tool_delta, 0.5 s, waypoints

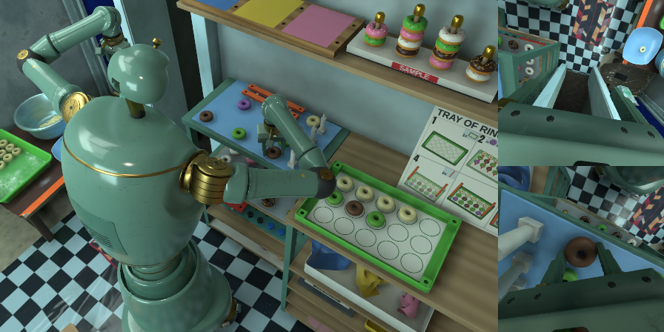R 52 1081 955, 0 100 0, -100 0 -4, 52. L -503 936 1258, 0 100 0, -83 0 56, 110. Base. Camera 1105, -3 77 64, 100 3 0

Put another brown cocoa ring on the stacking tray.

R504496405500500500496 L500500500 B500500500
